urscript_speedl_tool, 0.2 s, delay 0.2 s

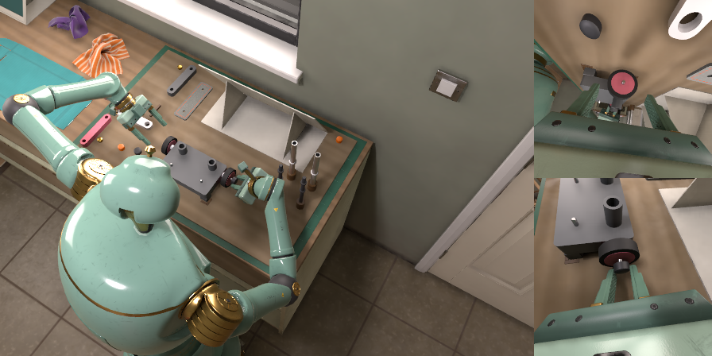R -91 1400 757, -52 70 49, 51 -21 84, 25. L -375 1356 926, 60 71 -36, 52 -1 86, 80. Base. Camera 2248, 0 88 48, 100 0 0

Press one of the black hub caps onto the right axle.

speedl(in_tool([0.000, 0.000, 0.000, 0.00, 0.00, 0.00]), a=5) # right
rq_move(255) # right
speedl(in_tool([0.000, 0.000, 0.000, 0.00, 0.00, 0.00]), a=5) # left
rq_move(70) # left
set_base([0.000, 0.000, 0.00])
